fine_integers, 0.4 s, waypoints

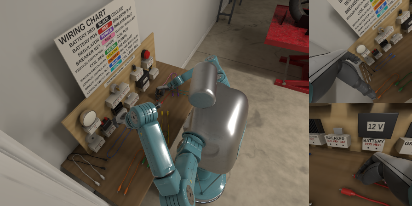R 513 -188 819, 8 64 -76, 99 -12 0, 0, tips 17 44 122, 16 54 124, 7 45 63. L 329 342 1283, 0 0 -100, -100 0 0, 96, tips 15 12 123, 21 -106 124, 4 -106 125. Base. Camera 13 600 1927, 35 -52 -78, -87 -49 -6
51270,-18806,81895,-19348,-17193,-7108,0,1691,4384,12223,1648,5423,12387,659,4462,6259,32865,34168,128271,22216,-22209,9,9600,1514,1195,12310,2121,-10564,12425,406,-10618,12530,0,0,0

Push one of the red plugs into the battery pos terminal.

51181,-18772,83306,-19353,-17173,-7090,10,1797,5958,11625,1939,3870,11710,659,4562,6058,32888,34139,128280,22217,-22209,3,9600,1513,1195,12310,2121,-10564,12425,406,-10617,12530,-2,-12,-1
